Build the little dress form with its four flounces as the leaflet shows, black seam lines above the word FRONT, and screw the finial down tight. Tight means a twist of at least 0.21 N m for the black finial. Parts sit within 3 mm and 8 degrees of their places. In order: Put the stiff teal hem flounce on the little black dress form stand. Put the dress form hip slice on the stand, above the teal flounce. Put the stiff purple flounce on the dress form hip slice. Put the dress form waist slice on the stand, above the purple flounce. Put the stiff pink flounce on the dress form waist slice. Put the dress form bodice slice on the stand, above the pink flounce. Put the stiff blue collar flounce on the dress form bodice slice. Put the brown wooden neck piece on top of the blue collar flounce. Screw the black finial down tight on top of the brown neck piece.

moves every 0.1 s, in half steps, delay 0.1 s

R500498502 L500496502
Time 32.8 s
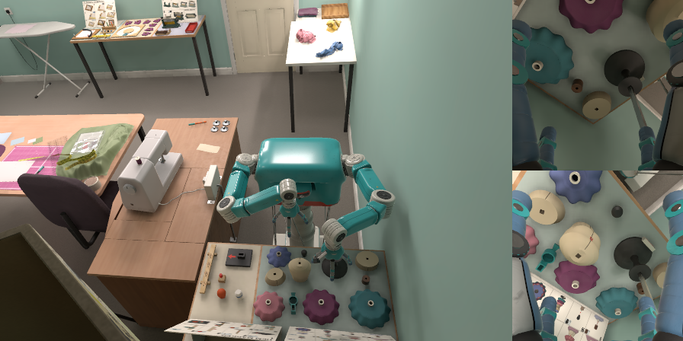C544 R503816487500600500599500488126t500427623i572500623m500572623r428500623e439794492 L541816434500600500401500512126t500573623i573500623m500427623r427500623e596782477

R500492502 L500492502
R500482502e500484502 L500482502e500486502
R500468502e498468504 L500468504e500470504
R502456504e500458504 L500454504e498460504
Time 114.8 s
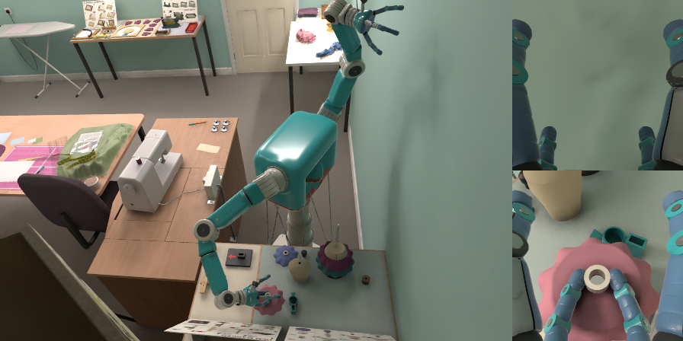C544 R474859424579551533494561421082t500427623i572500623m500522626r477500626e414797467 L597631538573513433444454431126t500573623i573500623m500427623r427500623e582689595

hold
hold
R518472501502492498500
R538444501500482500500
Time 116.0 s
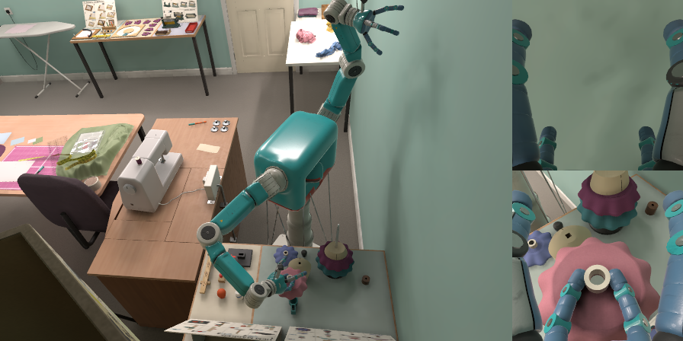C544 R501822426559551563526561425081t500427623i572500623m500522626r477500626e423781449 L597631538573513433444454431126t500573623i573500623m500427623r427500623e582689595

R564410529500468500500e547484456
R561414542500468500500e545474461
R558420554500470500500e543464465
R557424564500470500500e544478467
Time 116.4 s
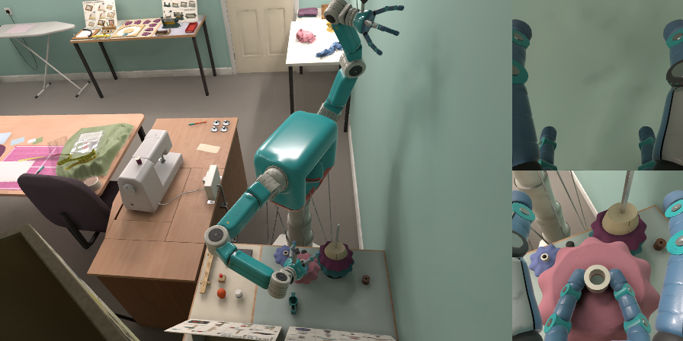C544 R514804433542551575543561433081t500427623i572500623m500522626r477500626e433774438 L597631538573513433444454431126t500573623i573500623m500427623r427500623e582688595

R553428570500470498500e550488466
R552434572502470498500e553504464
R551444570502472500500e565522463
R553450566500474500500e579536460
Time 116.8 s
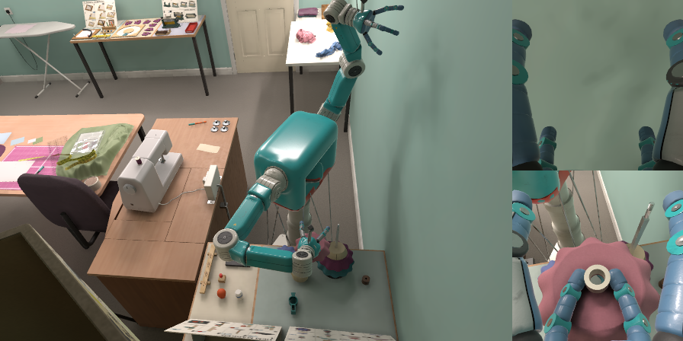C544 R524791447527551582555561443081t500427623i572500623m500522626r477500626e443771431 L597631538573513433444454431126t500573623i573500623m500427623r427500623e582689595

R561462562500474498500e595542461 Le500500500
R571474559500472498500e614546463
R580484554500472498500e628540470
R582494550500474500500
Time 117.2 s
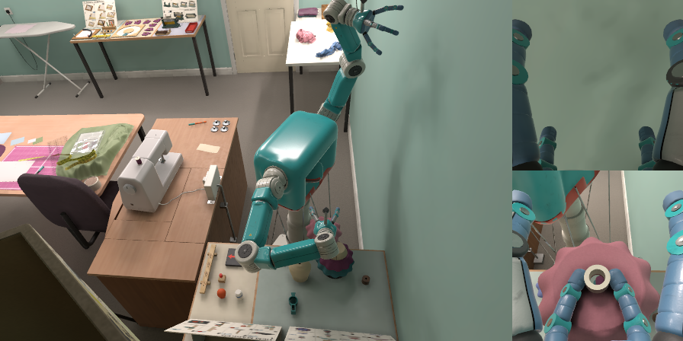C544 R537784460509551585565561456081t500427623i572500623m500522626r477500626e464779423 L597631538573513433444454431126t500573623i573500623m500427623r427500623e582688595

R571506541500478500500
R552520530500484498500e576518500
R530534520500490498500e536510501
R511540507e508516503
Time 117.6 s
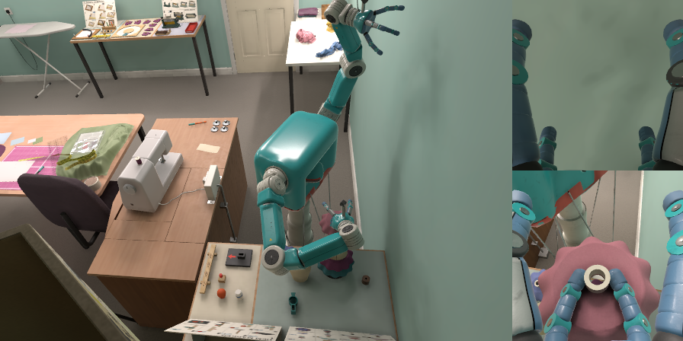C544 R552787470494551586572562469081t500427623i572500623m500522626r477500626e487785421 L597631538573513433444454431126t500573623i573500623m500427623r427500623e582688595

R500532500e496518504
R498522500e492512503
R500510502
hold
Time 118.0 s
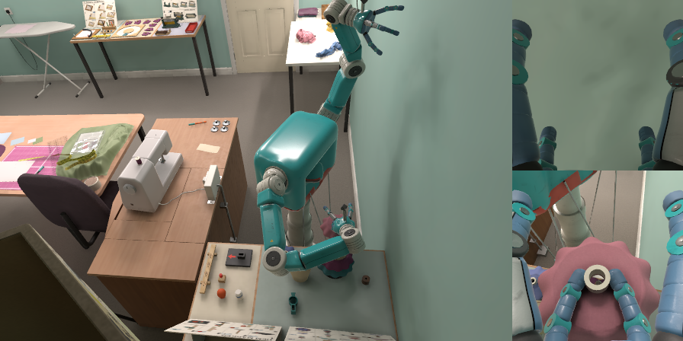C544 R553794470493551586573561469081t500427623i572500623m500522626r477500626e488788421 L597631538573513433444454431126t500573623i573500623m500427623r427500623e582689595

R498498500
hold
R498496500
hold
hold
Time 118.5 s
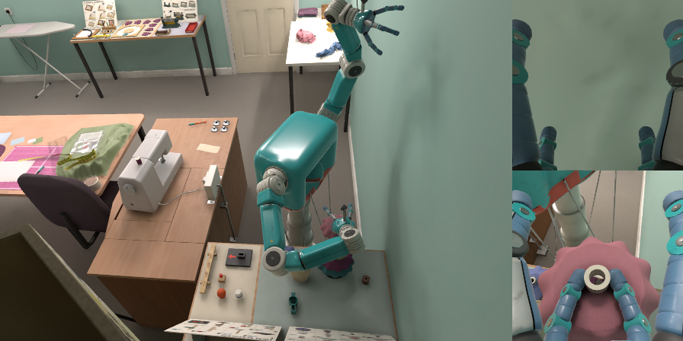C544 R553794470493551586573561469081t500427623i572500623m500522626r477500626e488788421 L597631538573513433444454431126t500573623i573500623m500427623r427500623e582689595

hold
R498494502
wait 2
R500498500
R500500500
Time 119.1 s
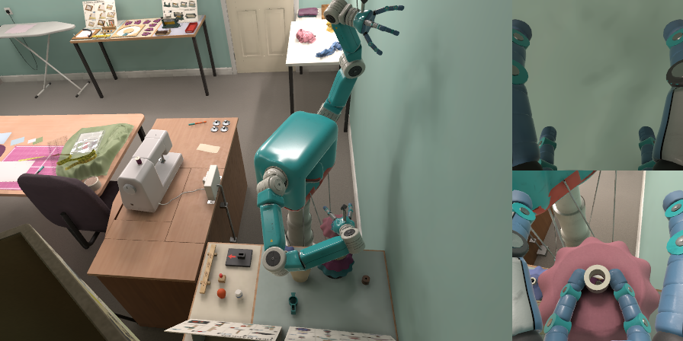C544 R553793470493551586573561469081t500427623i572500623m500522626r477500626e488788421 L597631538573513433444454431126t500573623i573500623m500427623r427500623e582689595

R498506500
R498514500500502500500
R498518502
R498518502
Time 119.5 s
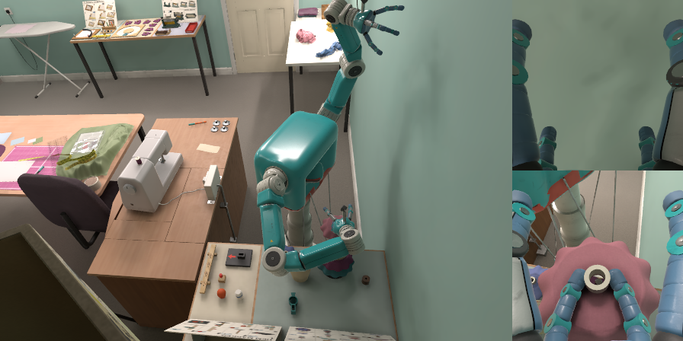C544 R553795470494551586573561469081t500427623i572500623m500522626r477500626e487789421 L597631538573513433444454431126t500573623i573500623m500427623r427500623e582689595

R500516502
R500516500498502500500
R500518500
R498518500
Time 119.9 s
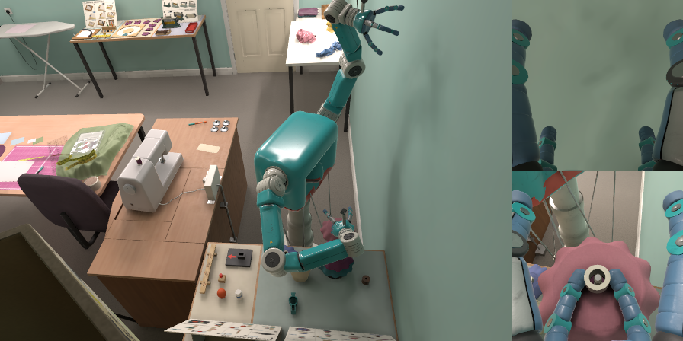C544 R553800470495552586572561468081t500427623i572500623m500522626r477500626e486791422 L597631538573513433444454431126t500573623i573500623m500427623r427500623e582689595

R498516500
R500520500
R500534502500502500500
R500548500
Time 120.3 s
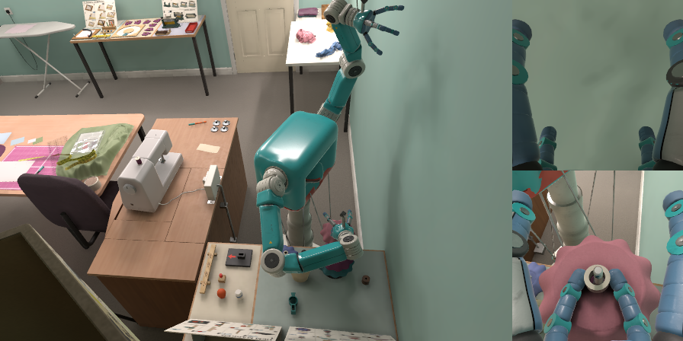C544 R553805470495552585572561467081t500427623i572500623m500522626r477500626e485793422 L597631538573513433444454431126t500573623i573500623m500427623r427500623e582689595

R498558500
R498562502
R498564502
R500564500
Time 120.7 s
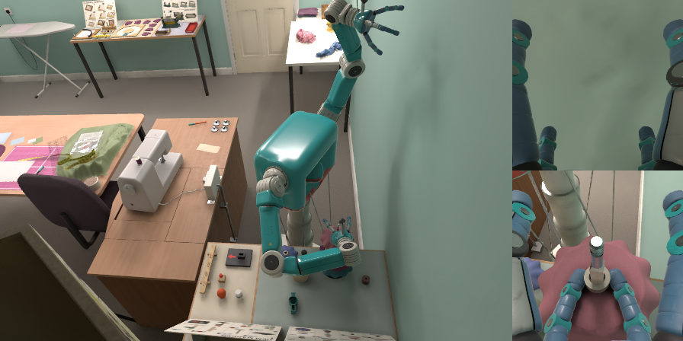C544 R553817470496552586572561467081t500427623i572500623m500522626r478500626e484799424 L597631538573513433444454431126t500573623i573500623m500427623r427500623e582689595

R500562500
R498560500
R498554502
R498544502
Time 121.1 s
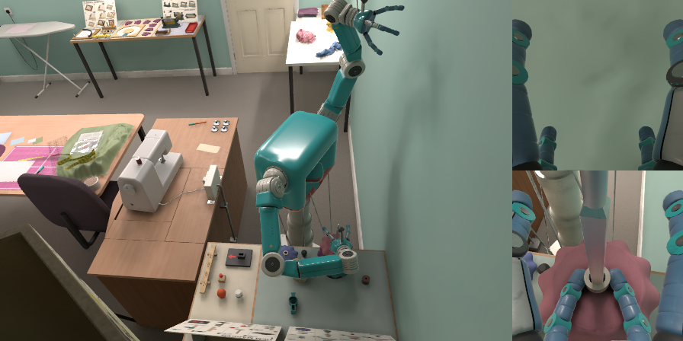C544 R553831470495552586572561467081t500427623i572500623m500522626r478500626e483805427 L597631538573513433444454431126t500573623i573500623m500427623r427500623e582689595

R498528500
R500514500
R500504500
hold
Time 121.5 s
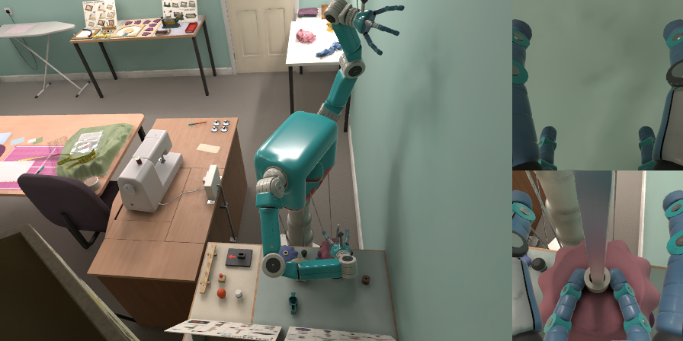C544 R553839470495552586572561467081t500427623i572500623m500522626r478500626e483808429 L597631538573513433444454431126t500573623i573500623m500427623r427500623e582689595

hold
Rm500509501r491500501
Rm500508500r492500500
hold
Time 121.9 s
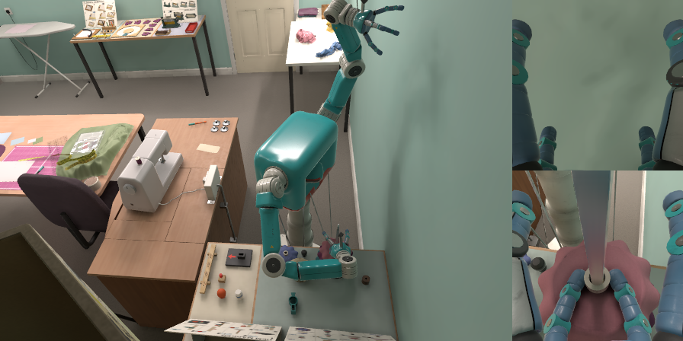C544 R553839470496552586572561467084t500427623i572500623m500524627r475500627e483808429 L597631538573513433444454431126t500573623i573500623m500427623r427500623e582689595

Rm500508499r493500499
Rm500510500r491500500
Rm500513501r488500501
Rm500515502r485500502
hold
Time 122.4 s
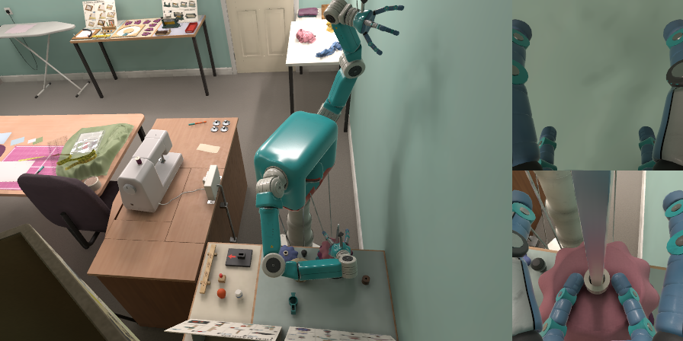C544 R553838470496552586572561467087t500427623i572500623m500528625r471500625e483808429 L597631538573513433444454431126t500573623i573500623m500427623r427500623e582689595

hold
Rm500511502
Rm500514501r485500501
Rm500515501
R498500496m500511501r489500501
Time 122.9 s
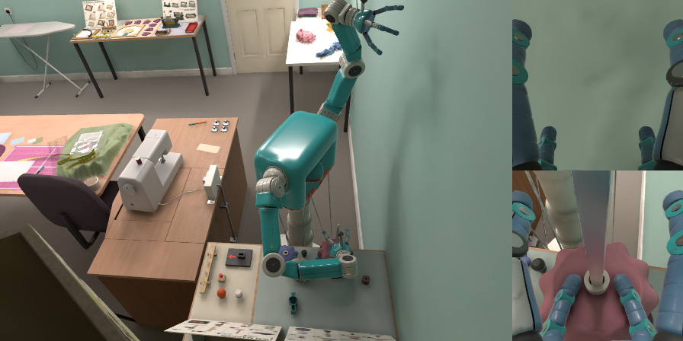C544 R553838470496552586572561467091t500428623i572500623m500532626r468500626e483808429 L597631539573513433444454431126t500573623i573500623m500427623r427500623e582689595

R499480484m500503501r497500501
R499458466t500499500m500499500r501500500
R504442442t500497499m500501498r499500498
R502442424t500498500m500516497r484500497
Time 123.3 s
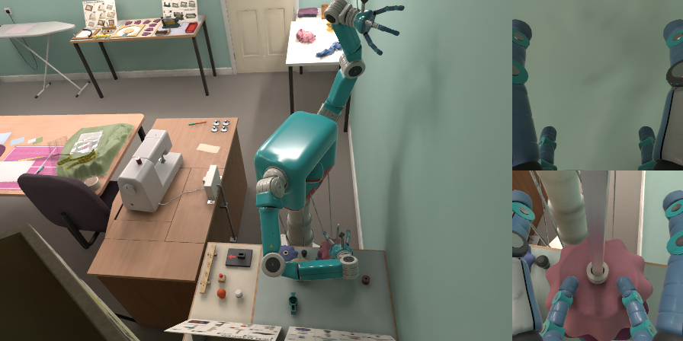C544 R553832465495552585572561467095t500427623i572500623m500535627r465500627e483805427 L597631538573513433444454431126t500573623i573500623m500427623r427500623e582689595

R492452422500508500500t500499500m500530497r470500497
R481464435498518500500t500502500m500534497r467500497
R467480462496528500500t500502500m500525498r476500498
R459494491496534500500
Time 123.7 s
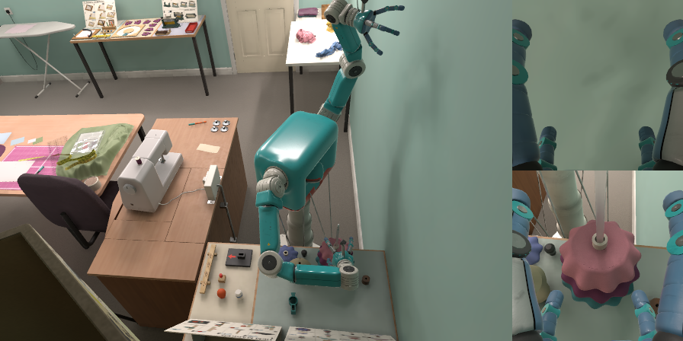C544 R551824450503553585568561460125t500426623i572500623m500565624r435500624e481798424 L597631538573513433444454431126t500573623i573500623m500427623r427500623e582689595

R455504509496536500500
R455508517496536500500
R455510519496536500500m500499500e403458519
R455510517496536500500
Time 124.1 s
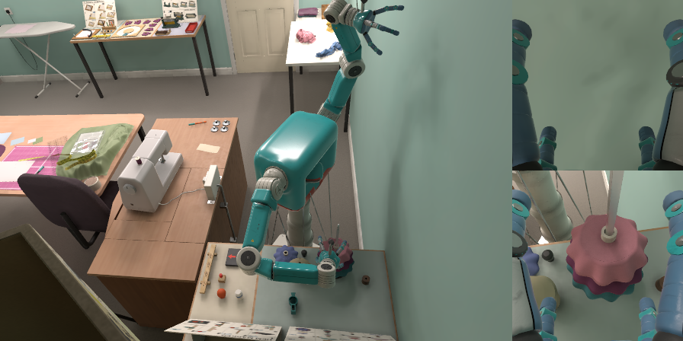C544 R544825451523555580557560443126t500427623i572500623m500574623r427500623e461793426 L597631538573513433444454431126t500573623i573500623m500427623r427500623e582689595

R453510520498536500500
R453510520498536500500
R457508519498534502500
R459508519496534502500
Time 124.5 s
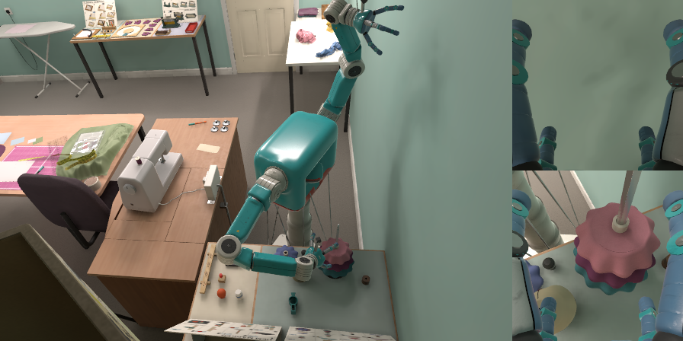C544 R533828455545557568537558427126t500427623i572500623m500572623r427500623e442781432 L597631538573513433444454431126t500573623i573500623m500427623r427500623e581689595

R461510519496532502500e445448540
R461510521498532502500e443478546 Le504498502
R459512519498532502500e438492555
R455514519498534502500e435498563 Le502498502
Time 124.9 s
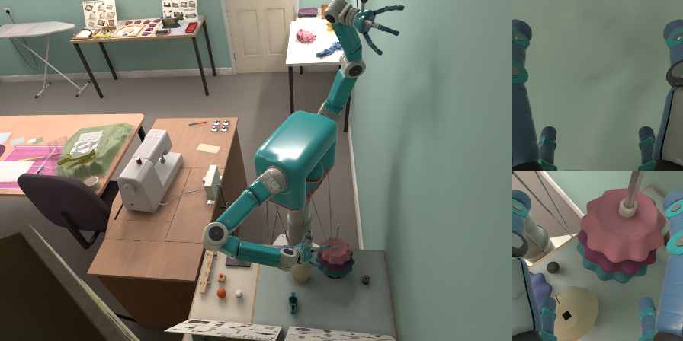C544 R526831459559560554517557419126t500427623i572500623m500572623r427500623e430770441 L597631538573513433444454431126t500573623i573500623m500427623r427500623e582688595

R457520519498534502500e437512567
R459530519498534502500e443524570
R471534514500524502500e462526551
R486528507500512502500e486518521
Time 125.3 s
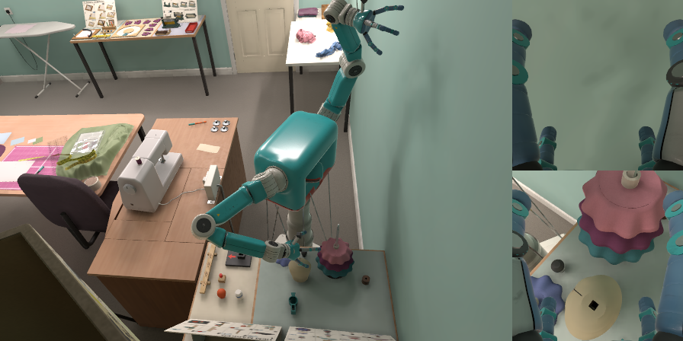C544 R517836462570561537496556417126t500427623i572500623m500572623r427500623e417773455 L597631538573513433444454431126t500573623i573500623m500427623r427500623e582688595

R498516502e498514504
R500506500e502508500
Re502498498
hold
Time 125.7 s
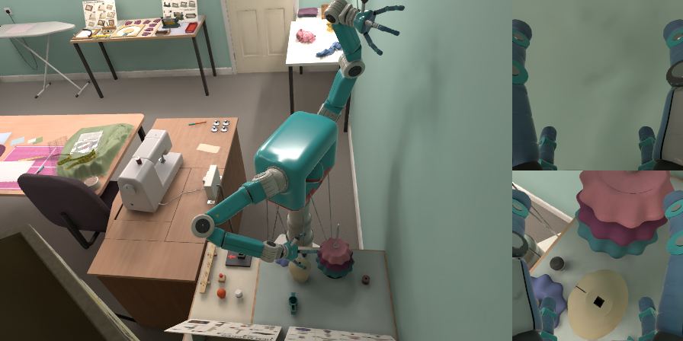C544 R516840463570562535493556417126t500427623i572500623m500572623r427500623e415776458 L597631538573513433444454431126t500573623i573500623m500427623r427500623e581689595

hold
hold
hold
Rm500507497r493500497
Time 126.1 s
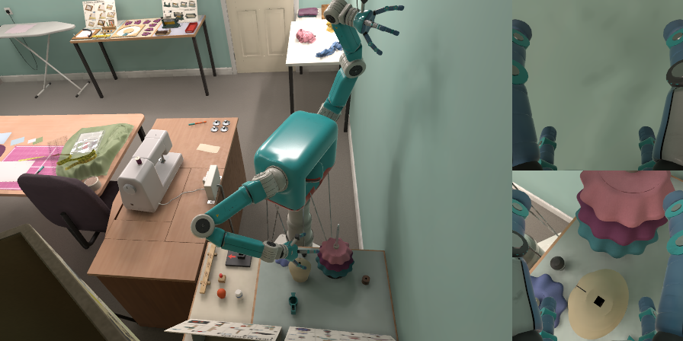C544 R516840463570562535493556417126t500427623i572500623m500572623r427500623e415775458 L597631538573513433444454431126t500573623i573500623m500427623r427500623e582688595

Rm500512494r489500494
Rm500510495
hold
hold
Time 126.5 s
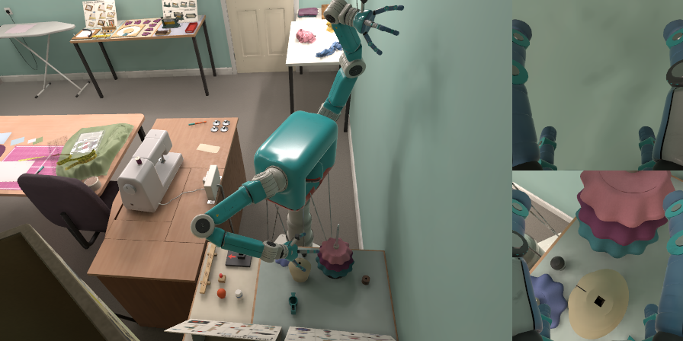C544 R516840463570562535493556417126t500427623i572500623m500582618r418500618e415775458 L597631538573513433444454431126t500573623i573500623m500427623r427500623e582688595

hold
hold
hold
hold
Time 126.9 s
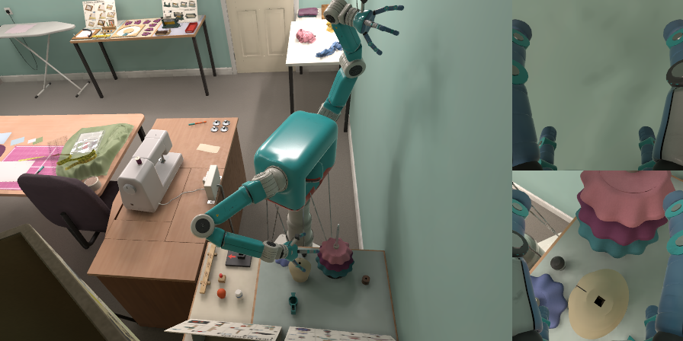C544 R516840463570562535493556417126t500427623i572500623m500583618r416500617e415775458 L597631538573513433444454431126t500573623i573500623m500427623r427500623e582688595

hold
hold
R500498500
hold
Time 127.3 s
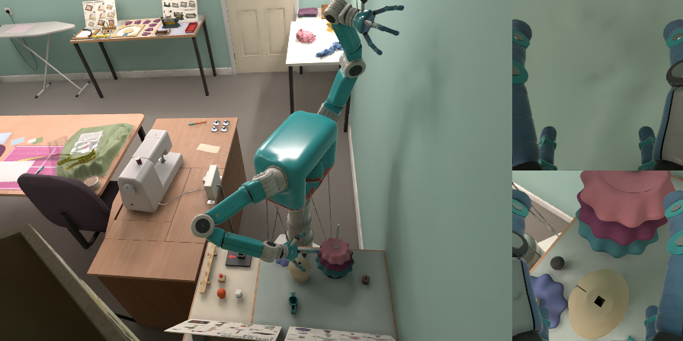C544 R516840463570562535493556417126t500427623i572500623m500583618r416500617e415775458 L597631538573513433444454431126t500573623i573500623m500427623r427500623e582688595

hold
hold
R502522500
R504546498
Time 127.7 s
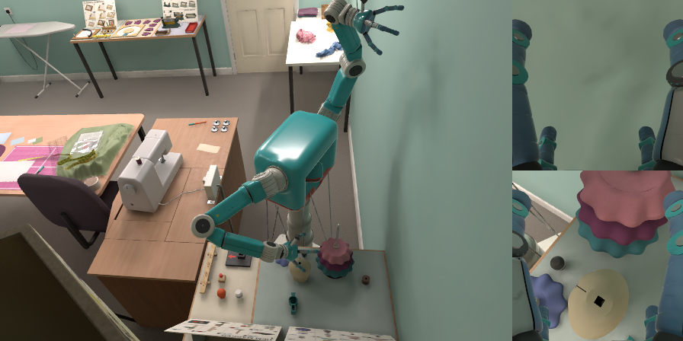C544 R516841463570562535493556417126t500427623i572500623m500583618r416500617e415775457 L597631538573513433444454431126t500573623i573500623m500427623r427500623e582688595

R506556496
R504554498
R502546500
R502536500500498500500
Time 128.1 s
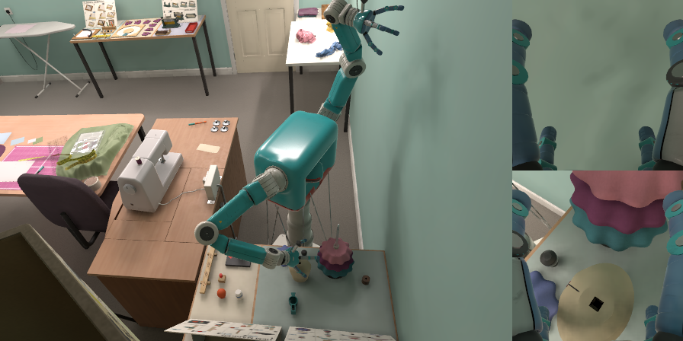C544 R517853462570561536493556417126t500427623i572500623m500583618r416500617e417784456 L597631538573513433444454431126t500573623i573500623m500427623r427500623e582688595

R500524500
R500514498
R500506500
hold
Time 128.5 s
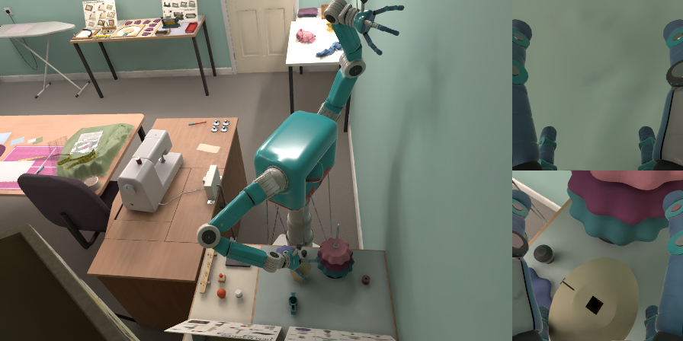C544 R518858462570561536494556417126t500427623i572500623m500583618r416500617e418790456 L597631538573513433444454431126t500573623i573500623m500427623r427500623e582688595

hold
hold
Rm500489505r512500506
Rr513500506
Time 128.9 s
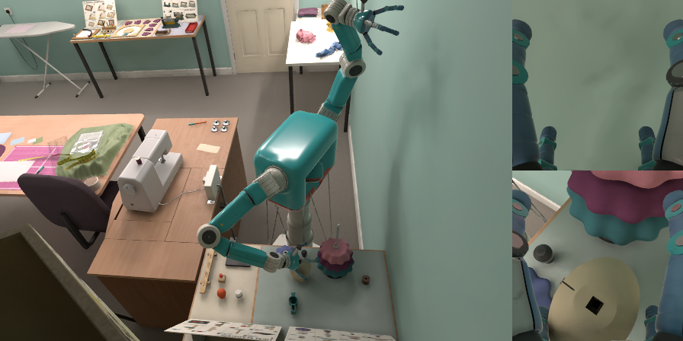C544 R518858462570561536494556417126t500427623i572500623m500583618r416500617e419790456 L597631538573513433444454431126t500573623i573500623m500427623r427500623e582688595

Rm500486506r499500500
Rm500485505r494500497
Rm500485504r496500498
Rm500485504r506500502
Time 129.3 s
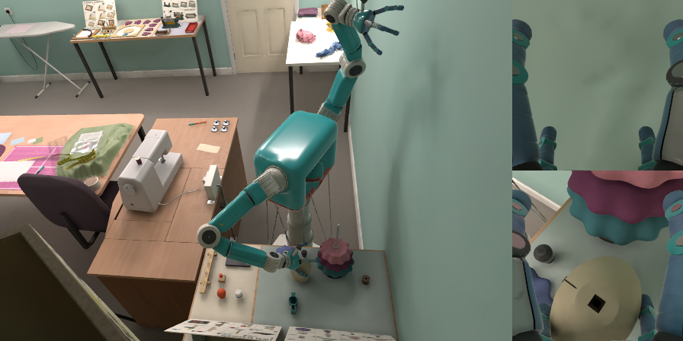C544 R518858462570562536494556417126t500427623i572500623m500567625r418500619e419790456 L597631538573513433444454431126t500573623i573500623m500427623r427500623e582688595

Rm500500499r514500506
Rm500489501r514500506
Rm500485502r514500506
Rr515500505
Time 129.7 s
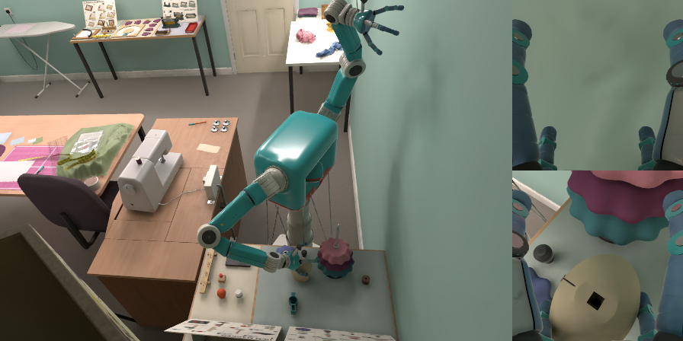C544 R518858462570561536494556417124t500427623i572500623m500564625r424500621e419790456 L597631538573513433444454431126t500573623i573500623m500427623r427500623e582688595

hold
hold
R498484500
R498470500
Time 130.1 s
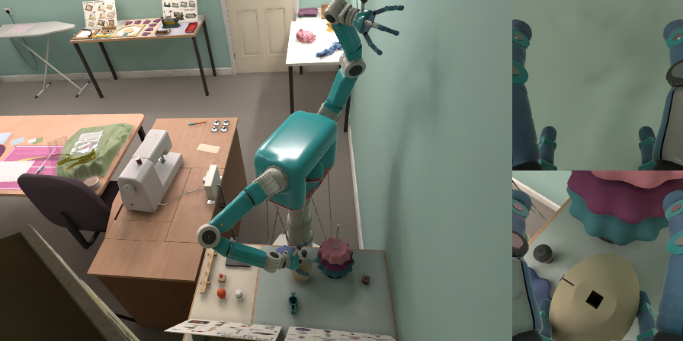C544 R518858462570561536494556417123t500427623i572500623m500563625r424500621e419790456 L597631538573513433444454431126t500573623i573500623m500427623r427500623e582688595

R500452502
R500436502
R500434500
R500442500
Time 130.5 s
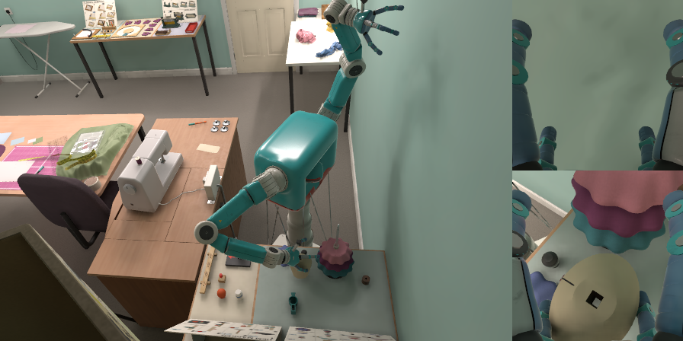C544 R518848462570562536494556417123t500427623i572500623m500563625r424500621e417782456 L597631538573513433444454431126t500573623i573500623m500427623r427500623e582688595

R500460502
R498478502
R500488500
hold
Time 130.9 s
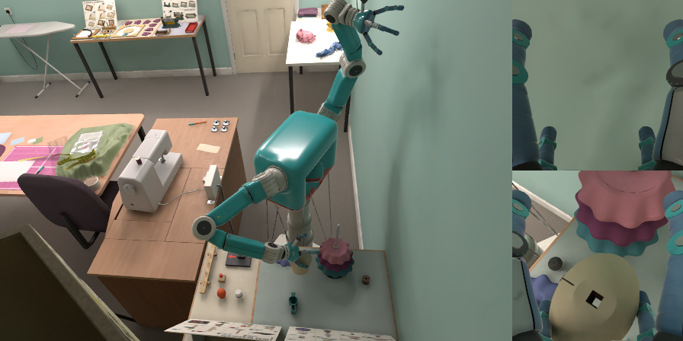C544 R517841462570562536494556417123t500427623i572500623m500563625r424500621e416777456 L597631538573513433444454431126t500573623i573500623m500427623r427500623e582688595

R500496500
hold
R500492500
R508470493
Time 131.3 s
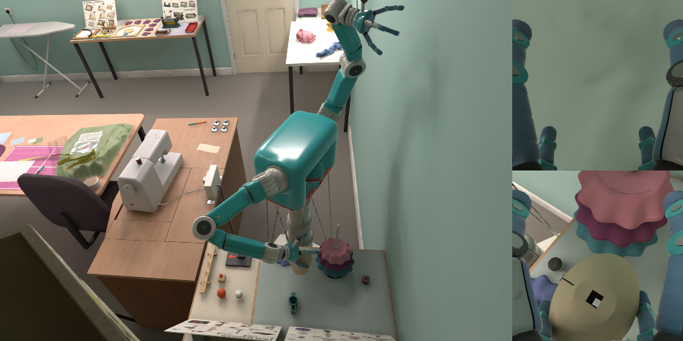C544 R518841462570561536494556417123t500427623i572500623m500563625r424500621e416777456 L597631538573513433444454431126t500573623i573500623m500427623r427500623e582688595

R515444485
R522420478e500490498
R526408476e496512502
R528402472500502500500e504510494
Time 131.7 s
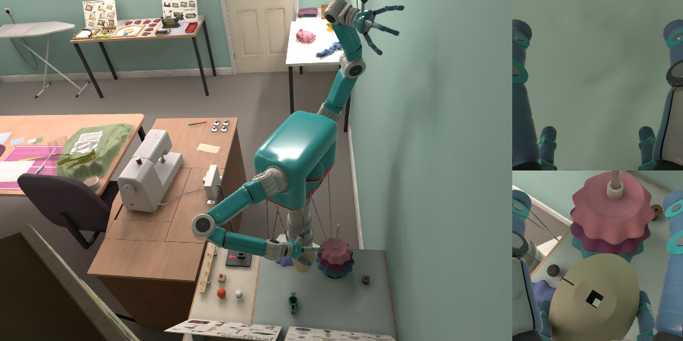C544 R521828459570562536494556417123t500427623i572500623m500563626r424500621e416774455 L597631538573513433444454431126t500573623i573500623m500427623r427500623e582688595

R528400472e513492481
R528400474e520478472
R528400478e522476470
R527398488502500498500e524472474
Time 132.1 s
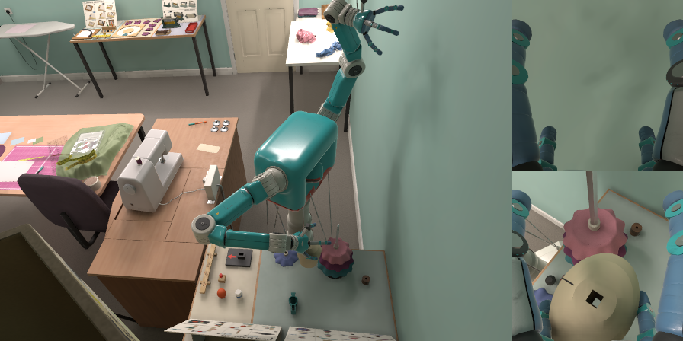C544 R526810453570562536493556417122t500427623i572500623m500563626r424500621e419773452 L597631538573513433444454431126t500573623i573500623m500427623r427500623e582688595

R526398496
R525400508
R526400522
R523406538
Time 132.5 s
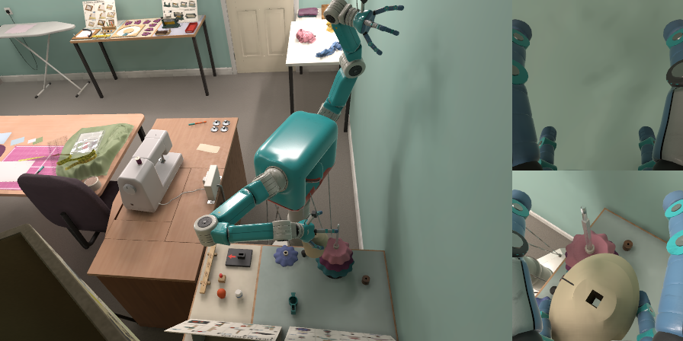C544 R533786453570561536493556418122t500427623i572500623m500563626r424500621e424767446 L597631538573513433444454431126t500573623i573500623m500427623r427500623e582688595

R524414550500502500500
R532422556
R544432555502500498500
R562454546502500498500
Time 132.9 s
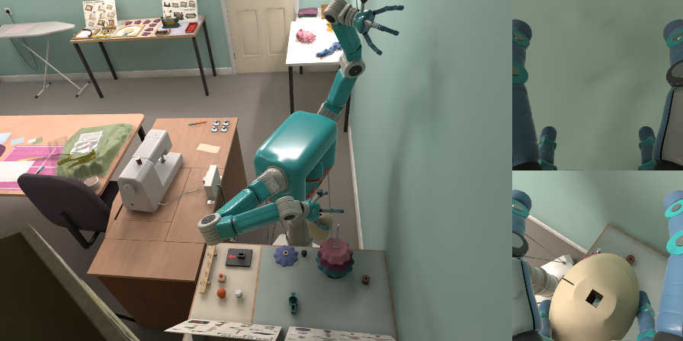C544 R539769464571561535492556418122t500427623i572500623m500563626r424500621e431758441 L597631538573513433444454431126t500573623i573500623m500427623r427500623e582688595

R575476533
R576494522
R569504517
R543514511
